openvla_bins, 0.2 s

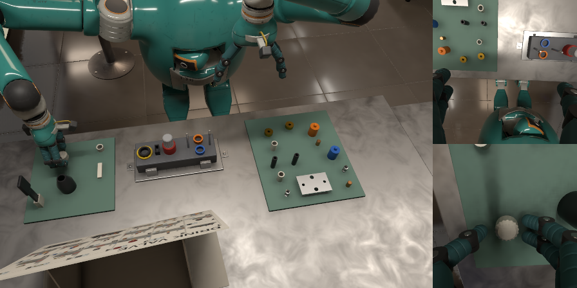R -437 26 941, -1 57 82, 15 81 -56, 41, tips 0 -30 145, 12 29 146, -12 29 146. L 76 -162 761, -1 57 82, -99 12 -9, 126, tips 0 75 145, 12 -74 147, -12 -74 147. Base. Camera 821, 1 -57 -82

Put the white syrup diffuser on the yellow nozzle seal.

128 130 131 128 128 128 84 128 128 128 128 128 128 128 128 128 128 128 128 128 128 128 255 128 128 128 128 128 128 128 128 128 128 128 128
